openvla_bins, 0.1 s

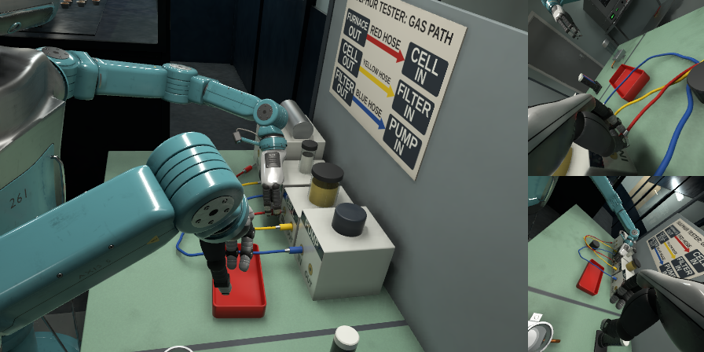R -43 125 572, 4 88 48, 24 -48 85, 30, tips 15 24 124, 21 69 125, 4 69 125. L 17 78 1041, 4 89 45, -7 -45 89, 6, tips 17 -34 125, 22 -55 126, 4 -55 126. Base. Camera 656, 11 -85 -51

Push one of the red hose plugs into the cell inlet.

128 128 128 128 128 128 81 128 128 128 128 128 128 128 128 128 129 128 129 128 128 128 0 128 128 128 128 128 128 128 128 128 128 128 128
